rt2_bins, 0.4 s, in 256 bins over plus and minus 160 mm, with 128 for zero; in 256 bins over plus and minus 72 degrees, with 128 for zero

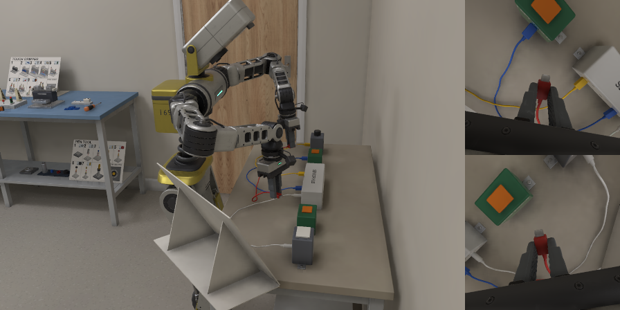R 353 -258 132, 7 -2 -100, -47 -88 -1, 17. L 356 196 131, 11 3 -99, 51 -86 3, 17. Base. Camera 529 -1581 806, -22 90 -37, 98 22 -4

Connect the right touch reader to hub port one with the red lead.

0 115 136 111 127 129 155 255 114 59 111 129 130 98 255 128 128 128
